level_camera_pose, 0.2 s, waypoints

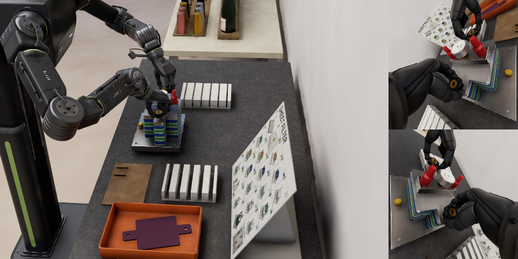R -136 925 1485, 4 100 3, 80 -5 60, 29, tips 13 21 104, 21 62 106, 4 62 106, -9 36 47, -18 35 43. L -121 926 1653, 3 100 -3, -68 5 73, 30, tips 12 -18 104, 20 -59 105, 6 -62 106, -9 -36 47, -18 -35 42. Base. Camera 1882, -1 56 83, 100 1 0
R466731621504600503580495560029t500500500i500500500m500500500r500500500l500500500 L470731663503600497432505573030t500500500i500500500m500500500r500500500l500500500 B500500500

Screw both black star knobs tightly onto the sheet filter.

R464734619511599508579486560032t500496500i500498499m500499499r500499500l501499500 L467733666509599490432514572033t500504500i499501500m500501500
